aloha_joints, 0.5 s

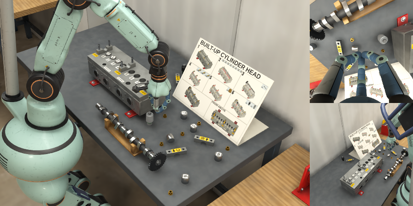R joints 39 12 119 8 43 -82, 305 -254 974, 1 0 -100, 80 60 0, 0, tips 0 -8 148, 8 5 148, -6 4 148. Torso joints 265. Base. Camera -476 -1208 1988, 49 61 -62, 79 -62 1
[0.684, 0.207, 2.070, 0.140, 0.747, -1.426, 0.00, 0.000, -0.008, 0.148, 0.008, 0.005, 0.148, -0.006, 0.004, 0.148, 0.265, 0.000, 0.000, 0.000]

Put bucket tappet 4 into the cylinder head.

[0.681, 0.271, 2.032, 0.143, 0.722, -1.247, 0.35, 0.000, -0.033, 0.147, 0.028, 0.017, 0.147, -0.028, 0.017, 0.147, 0.265, 0.000, 0.000, 0.000]
